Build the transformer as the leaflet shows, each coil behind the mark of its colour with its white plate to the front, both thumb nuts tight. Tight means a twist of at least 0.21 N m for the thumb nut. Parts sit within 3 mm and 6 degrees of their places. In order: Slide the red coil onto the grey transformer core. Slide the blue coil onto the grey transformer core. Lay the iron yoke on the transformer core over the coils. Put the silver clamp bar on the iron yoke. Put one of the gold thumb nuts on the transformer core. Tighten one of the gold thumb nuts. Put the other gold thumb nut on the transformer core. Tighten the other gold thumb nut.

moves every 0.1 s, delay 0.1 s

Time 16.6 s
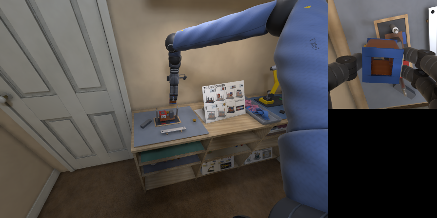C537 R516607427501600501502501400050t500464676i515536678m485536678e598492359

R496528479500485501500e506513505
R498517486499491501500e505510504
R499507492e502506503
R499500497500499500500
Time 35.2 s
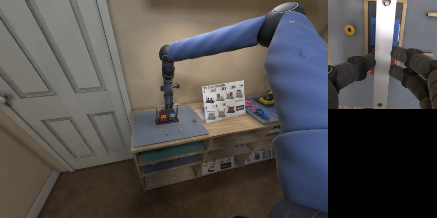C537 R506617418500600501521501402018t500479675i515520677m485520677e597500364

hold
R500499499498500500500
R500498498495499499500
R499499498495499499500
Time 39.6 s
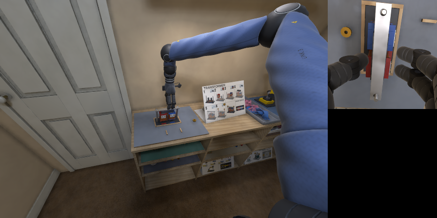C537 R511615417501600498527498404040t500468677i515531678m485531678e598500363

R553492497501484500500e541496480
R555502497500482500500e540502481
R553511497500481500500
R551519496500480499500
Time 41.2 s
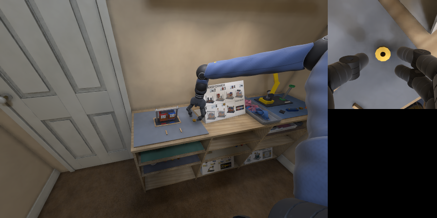C536 R561643415500600500584500446040t500468677i515531678m485531678e638518349

R498517502
R498519501
R499514500
R500506499
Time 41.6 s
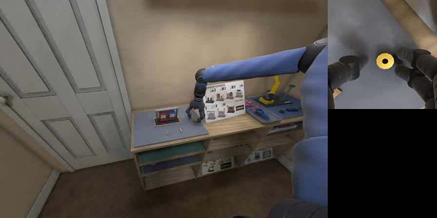C537 R561651416500600500584500446040t500468677i515531678m485531678e637521351

R500500499
hold
hold
Rt500509500i500491500m500491500
Rt500513500i500487500m500487500
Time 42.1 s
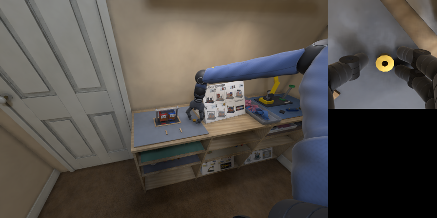C536 R561652416500600500584500446040t500468677i515530678m485531678e637522352

Rt500513500
R498500499500500500500t500506500i500494500m500486499
Rt500501500i500495500m500492499
Rt500506498i500495499m500495498
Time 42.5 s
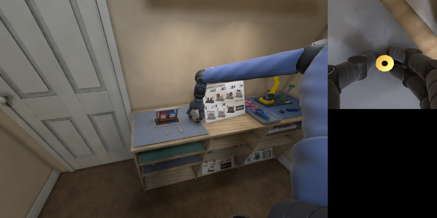C536 R561651416501600499584499446019t500479677i515520679m485523679e637522352

Rt500515493i500489495m500488495
Rt500524489i500484492m500482492
R500499499t500524489i500483493m500481493
Rm500480492
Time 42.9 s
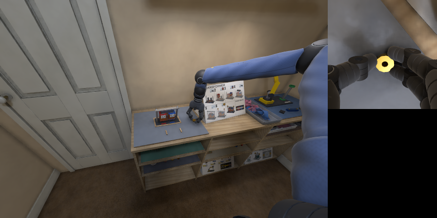C537 R561652416500600499584499446015t500481676i515517677m485522678e637522352

R498491499501497500500i500484494
R496480499501492500500t500519492i500488496m500482494
R490468500500482500500
R482459502500469500500e485474501
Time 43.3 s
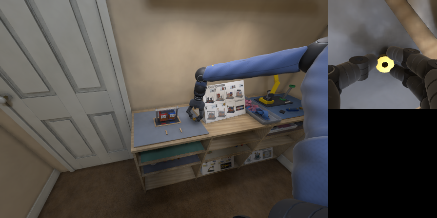C537 R560646416500600500589500454014t500482676i515516677m485522678e637520351

R473455503500459499500t500520491i500487494m500481493e478468503
R469456503500455499500t500522490i500485494m500479492e473469505
R467459504499453500500e471471506
R465462505499453500500e469472506
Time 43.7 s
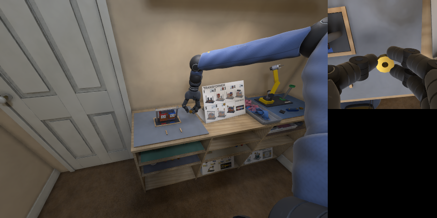C537 R549628418500600500599500514014t500482676i515515677m485522678e629507351

R462467505500455500500e465475508
R459472505500457500500e462477509
R462483505500464500500
R469495504500474500500
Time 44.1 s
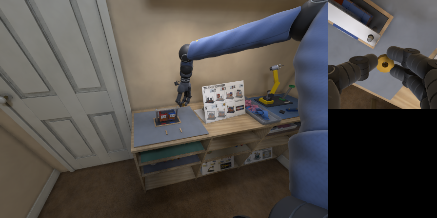C536 R530615421500600500565500576014t500482676i515515677m485522678e610493355

R482502501500486500500
R492501500500494500500
hold
hold
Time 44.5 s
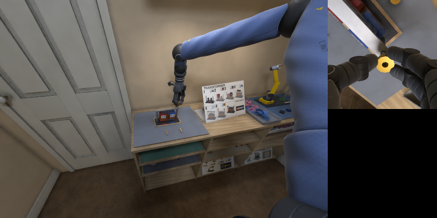C537 R526616421501600500554500584014t500482676i515515677m485522678e606493356

hold
hold
R498500499
R497501499
R497502498
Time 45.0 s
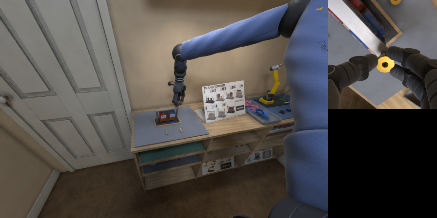C537 R526616422501600500554500584014t500482676i515515677m485522678e606493356

R497502498
R498503499
R499503499
R499504499
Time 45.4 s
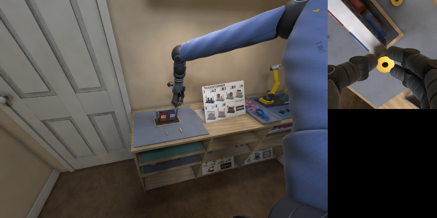C537 R525618421501600500554500584014t500482676i515515677m485522678e605494357

R499503499
hold
hold
R499499499500521501500
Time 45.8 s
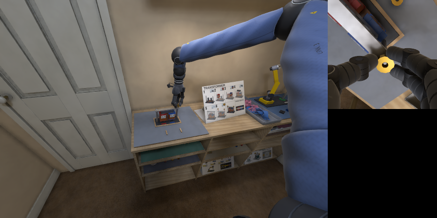C537 R525620421501600500554500584013t500482676i515515677m485522678e605495358

R499499500500541501500
R499500500500549500500e504514505
R499499500500550500500
R499499500500550500500
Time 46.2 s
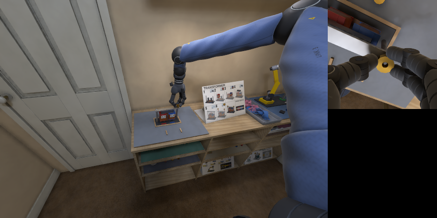C537 R524620422500600500587500549013t500483676i515515677m485522678e607498359

R500499499500549500500
R500499499500550500500e505514505
R499500499501550501500
R499499498501549500500
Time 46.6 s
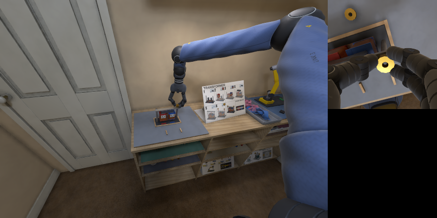C537 R525620423501600500597499476013t500483676i515515677m485522678e609504360

R500499498500549500500i500486494m500478491e503513504
R499500498500549501500
R499499498500549501500
R499499498500548500500e503512503
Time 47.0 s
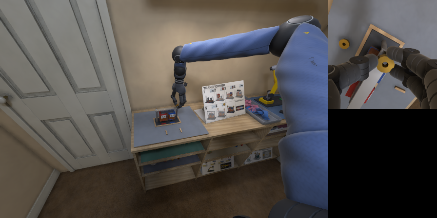C537 R526620423500600500555500417013t500483676i515515677m485522678e611509362

R498499498500548500500
R498499497501547500500
R498499497501547500500e503510503
R498499498500547500500
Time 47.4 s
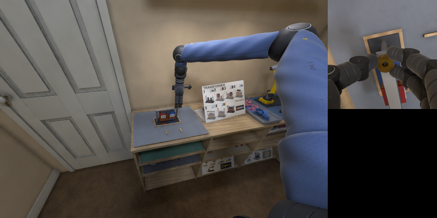C537 R527620423501600500477500403013t500482676i515515677m485521678e614513363

R497499498500547501500
R497499498501547500500e503508501
R497499498501546500500e497494499
R496499498500544500500e497494499
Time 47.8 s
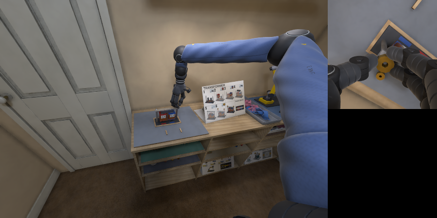C536 R527620422501600500425500434013t500482676i515515677m485521678e615516363

R496499499500545500500e500503501
R497499499500546501500e502510503
R497499499501547501500e500502501
R497499499501545500500e497494499
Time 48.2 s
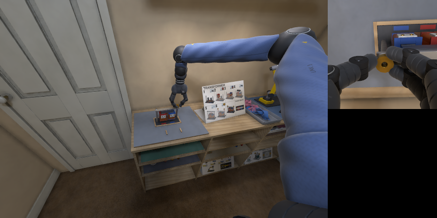C536 R527620421500600499400500496013t500482676i515514677m485521677e615516363

R497499500500544500500i500488496m500480493
R497499500500545500500e500507503
R497499500501546500500
R497499500501547500500e499501501
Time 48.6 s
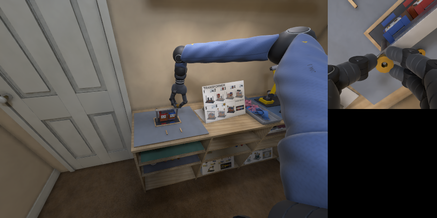C536 R526620421501600499420501560013t500482676i515514677m485521678e614515363

R497499500500546501500e497494499
R497499500500544500500
R498499500501540500500e500506502
R498499500501534500500
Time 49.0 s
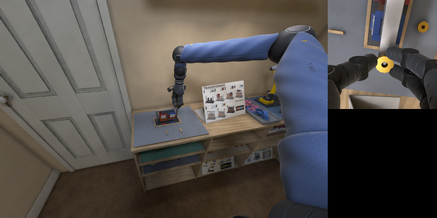C536 R525620421501600499476501597013t500482676i515514677m485521678e614514363

R499499500500530500500
R499499500500524500500e503519505
R500499500500514500500e504521505
R500499500
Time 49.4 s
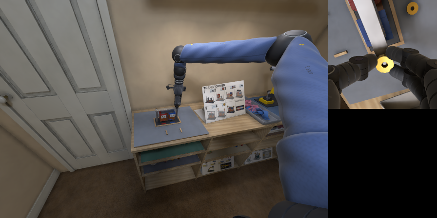C536 R525620421501600500521500598013t500482676i515514677m485521678e615518364

hold
hold
R499498499500500500500
hold
hold
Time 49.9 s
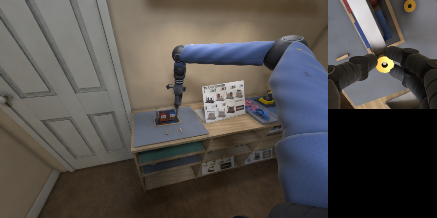C537 R525620421500600499526500597013t500482676i515514677m485521678e615521365

hold
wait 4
R500498499500499500500t500518492i500491496m500483494e500497499
R500499499500497500500t500507498i500496499m500493498e499493498
R501498499500492500500t500499500i500501500m500501500e500491497
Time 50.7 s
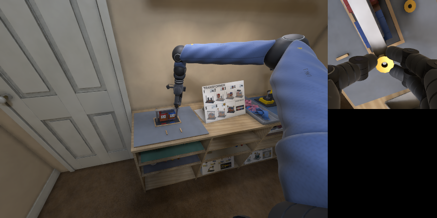C537 R525620421500600500524500597013t500482676i515514677m485521678e615520364

R501497498500486500500t500498500i500502500m500502500
R501497497500473500500t500497500i500503500m500503500
R501497498500460500500t500497500i500503500m500504500
R501497498500454500500t500494500i500508500m500505500
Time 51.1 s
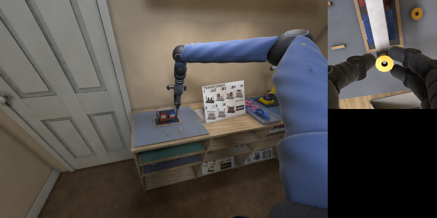C537 R525619421500600500493500600021t500478677i515519678m485524678e615517363

R501498498500453500500i500508500m500503500
R501499499500453500500t500497500i500507500m500499500e499493498
R500498500500453500500i500503500m500498500
R500498499500453500500i500499500
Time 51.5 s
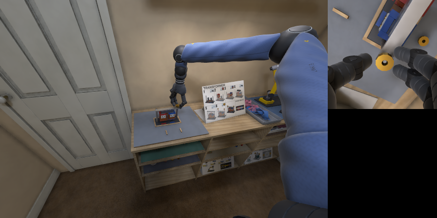C537 R526619421500600500430500571031t500473677i515526678m485527678e615514362

R500499499500452500500i500499500e498494499
R501499500500453500500
R500497500500454500500
R500498500500454500500e496493499
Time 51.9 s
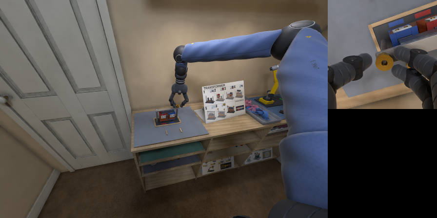C537 R527619421500600499400500498030t500473677i515526678m485526678e614510361

R499499501501454500500
R499498500501453500500e495491498
R499498500500451500500
R499498500500452500500
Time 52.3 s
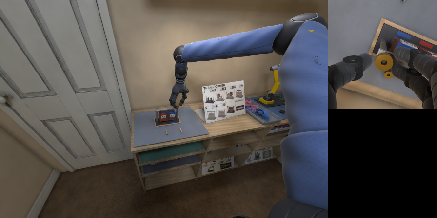C537 R527619422500600500420500440030t500473677i515526678m485525678e612506360

R498498501500451500500e493491499
R499499500500451500500
R498498500501451500500e493490499
R498498500501452500500
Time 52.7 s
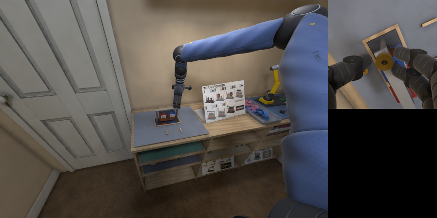C537 R526619423500600499481499402030t500473677i515526678m485525678e610502359

R497498499500451500500e491489498
R497499498500451500500
R497498499500451500500
R499498498500451500500e492489498
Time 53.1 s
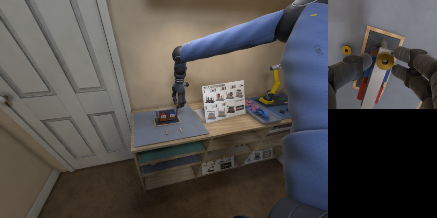C537 R526619423500600499553499415030t500473677i515526678m485525678e606496358

R498498498500451500500
R498498497501452500500
R498499497500452500500e491488497
R498498498500451500500
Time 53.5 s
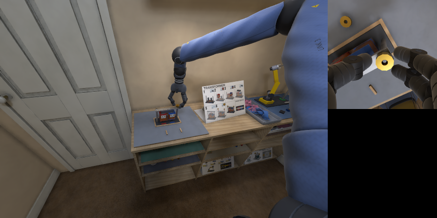C537 R525619422500600500596500473030t500473677i515526678m485525678e603491356

R498498498500450500500
R499499497500449500500e490488495
R500499497500450500500
R500500497500449500500
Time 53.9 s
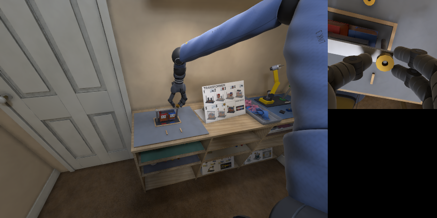C537 R525619422501600500588500547030t500473677i515526678m485525678e598484354

R500500497500460500500e491491497
R499499498500481500500
hold
hold
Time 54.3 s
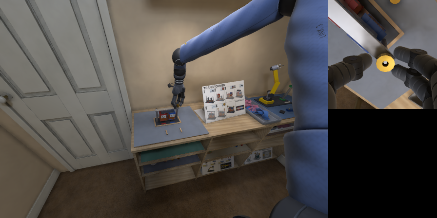C537 R525620421501600500558500581030t500473677i515526678m485525678e594479352

hold
R499498499500502500500t500505500i500495500m500494500
R499497499500503500500e507510505
R499497499500503500500t500505500i500495500m500494500e510513506
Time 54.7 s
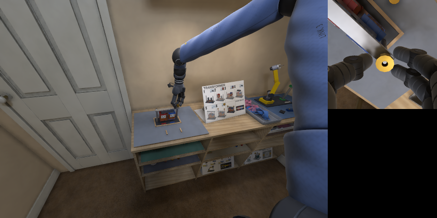C537 R525619422500600500560500580024t500476677i515523678m485523679e596480353

R500499499500507500500t500505500i500495500m500499499e511516507
R499499499500523500500t500502500i500499500m500498499e514521509
R499499500500540500500t500507497i500495498m500492497
R499499501500548500500t500513494i500491496m500486495
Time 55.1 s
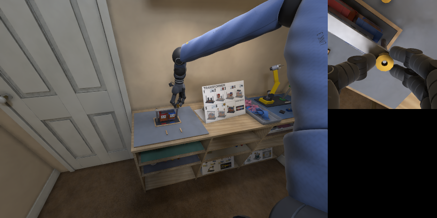C537 R525619422500600500578500562019t500479677i515520678m485522678e600486354

R499499500500548500500t500520490i500485494m500481493
R499498500500549500500t500522490i500485494m500480493
R500498500500549500500e505514506
R500498500500549499500m500480493
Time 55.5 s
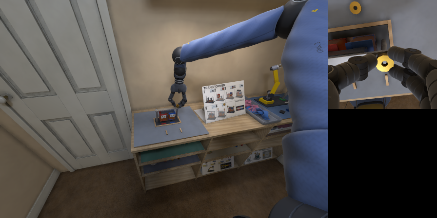C537 R525620422500600499600500493014t500481675i515516676m485520678e605493357

R500498500501548499500
R500498500501549500500
R501498499500549500500e507514504
R501498499500549500500
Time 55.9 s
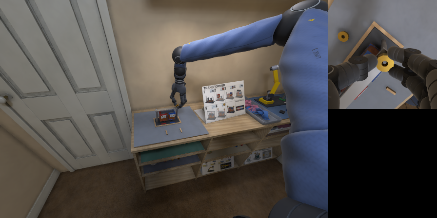C537 R526620423500600500569500427014t500481675i515516676m485520678e608499359

R500498499501549500500
R501498499501549500500e506513503
R500498498500548500500
R500498498500548500500
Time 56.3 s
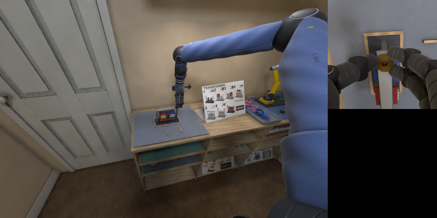C537 R526620423500600500501500400014t500481675i515516676m485520678e610504360

R500498498500548500500e504511503
R500498498500547500500
R500498498500547499500
R499498498500547499500e502512504
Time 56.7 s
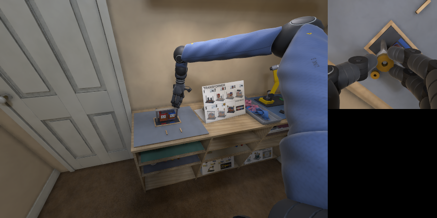C537 R527620422500600499435499424014t500481675i515516676m485520678e613508361

R499498498500548500500
R499498498501547500500e503509502
R499498498501547499500
R498498498500547499500
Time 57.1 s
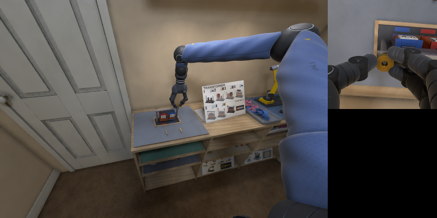C537 R527620422500600500401500485014t500481675i515516676m485520678e615513362

R498498498500547500500e501509503
R498498498500546500500
R498498498500545500500e497495500
R498498499500544500500e497493499
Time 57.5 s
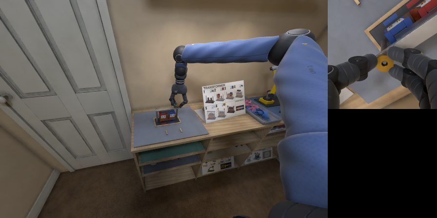C537 R526620421500600500415500553014t500481676i515516676m485520678e615516363

R498498499500545500500
R498498499500546500500e500508503
R498498499500547500500
R498498499500547500500
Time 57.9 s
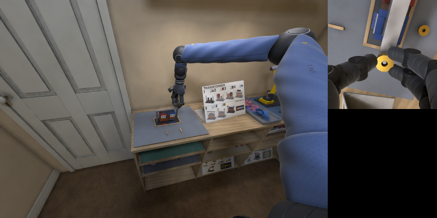C537 R526620421500600500477500597014t500481676i515516676m485520678e615516363

R498498500500545500500e500509503
R499498499500529500500
R499498499500511500500i500488496m500480492
R500498499500502500500
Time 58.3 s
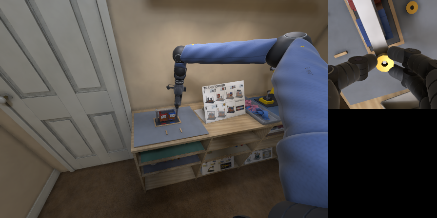C537 R525620421500600500520500598014t500481676i515516676m485520678e615518364

hold
hold
R500498499500498500500t500517493i500490497m500483494e498497500
R500497499500497500500t500507498i500496499m500494498e497491498
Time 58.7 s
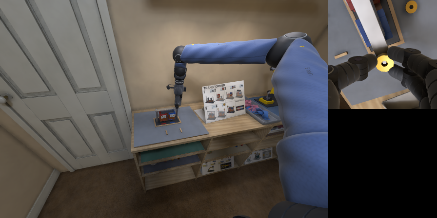C537 R525620421500600500520500598014t500481676i515516677m485520678e615518364

R499496498500493500500t500499500i500501500m500501500e495488498
R499496498500486500500t500498500i500502500m500502500e497496500
R500496498500473500500t500497500i500503500m500503500
R501497498500460500500t500496500i500503500m500504500
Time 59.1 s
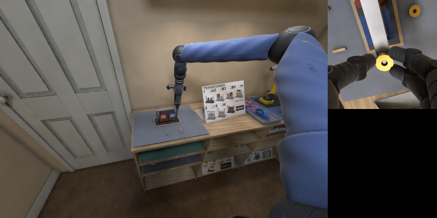C537 R525619421500600500497500600020t500478676i515519678m485523678e614514363

R501497498500453500500t500497499i500503499e498494499
R500498498500453500500
R500498499500453500500e498493498
R501499499500453500500t500499500i500502500
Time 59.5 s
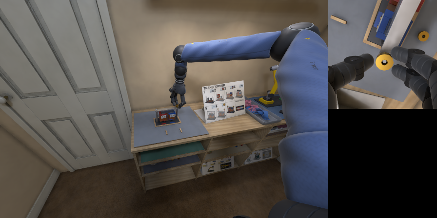C537 R526619421500600499439500579025t500476675i515522677m485526678e614512362

R500498500500453500500t500498501i500503501e497493498
R500499500500454500500
R500498500500454500500e496492499
R500498500500453500500
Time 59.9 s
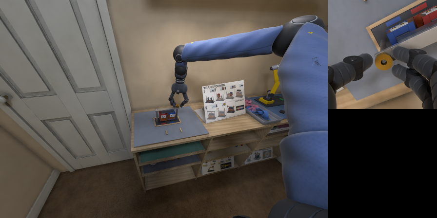C537 R526619421500600499402500521028t500474676i515524677m485526678e613508361

R500498500501453500500e495491498
R500499500501453500500
R499498500500453500500i500501501
R499498500500452500500e492491500
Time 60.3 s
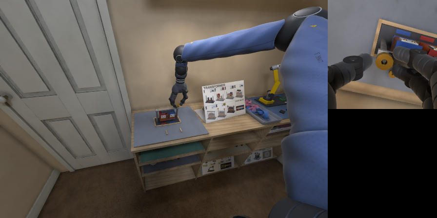C537 R527619422500600500413500451029t500474676i515525678m485526678e611503359

R499498501500451500500
R498498500501451500500e492489498
R498499500500452500500
R498498500500451500500
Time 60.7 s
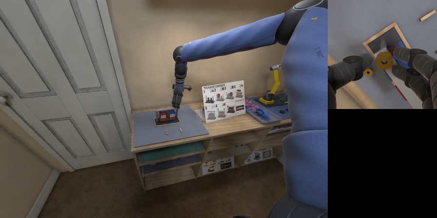C537 R526619422500600499468500405029t500474676i515526678m485526678e608498358

R498498500500451500500e491489498
R498499499501452500500
R497498498501451500500
R498498498500451500500e490489498
